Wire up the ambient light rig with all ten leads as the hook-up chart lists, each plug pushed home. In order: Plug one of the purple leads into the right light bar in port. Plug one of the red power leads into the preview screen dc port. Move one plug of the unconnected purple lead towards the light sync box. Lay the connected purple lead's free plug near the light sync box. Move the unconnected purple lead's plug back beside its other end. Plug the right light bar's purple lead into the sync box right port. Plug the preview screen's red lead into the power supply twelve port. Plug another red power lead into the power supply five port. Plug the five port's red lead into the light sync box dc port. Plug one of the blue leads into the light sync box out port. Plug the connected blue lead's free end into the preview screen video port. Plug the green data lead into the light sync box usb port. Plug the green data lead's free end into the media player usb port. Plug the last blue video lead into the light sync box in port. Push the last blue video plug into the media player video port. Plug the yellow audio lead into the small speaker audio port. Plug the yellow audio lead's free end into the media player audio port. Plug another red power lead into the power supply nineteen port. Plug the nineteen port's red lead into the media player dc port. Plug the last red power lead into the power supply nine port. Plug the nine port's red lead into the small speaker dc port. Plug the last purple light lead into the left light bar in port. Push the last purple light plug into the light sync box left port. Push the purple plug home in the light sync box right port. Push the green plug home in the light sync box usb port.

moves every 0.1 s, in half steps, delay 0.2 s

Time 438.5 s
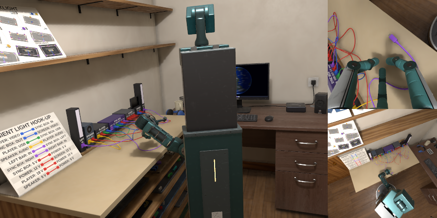C514 R476634636509581558472558424021t500482652i516509652m484509652e521633579

hold
hold
hold
hold
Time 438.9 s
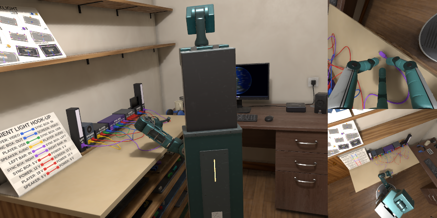C514 R485635633524580555468560427021t500482652i516509652m484509652e521633579

R508514512
R517530523
R516538521
R509538511
R504526504
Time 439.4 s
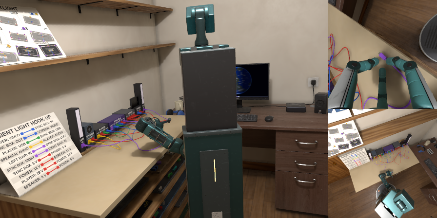C514 R486638636524580555468560427021t500482652i516509652m484509652e523634579

R500514500
hold
R499506499
Rm499501501
